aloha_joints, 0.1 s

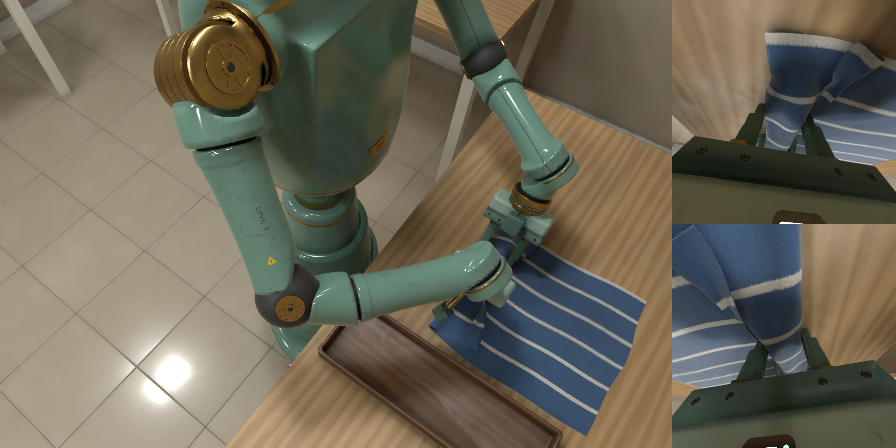R joints 37 22 -58 88 80 -84 -18, 416 -38 19, 1 42 -91, -100 0 -1, 45. L joints 29 17 -45 88 77 -95 -20, 413 41 18, 0 -42 -91, 100 -1 0, 49. Torso joints 448. Base. Camera 452 -533 878, -33 43 -84, 80 60 0
[0.504, 0.295, -0.789, 1.544, 1.342, -1.655, -0.355, 0.45, 0.642, 0.386, -1.014, 1.535, 1.398, -1.465, -0.310, 0.41, 0.448, 0.000, 0.000, 0.000]

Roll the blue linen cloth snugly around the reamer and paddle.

[0.504, 0.295, -0.788, 1.545, 1.339, -1.653, -0.353, 0.66, 0.643, 0.385, -1.015, 1.532, 1.404, -1.468, -0.316, 0.39, 0.448, 0.000, 0.000, 0.000]
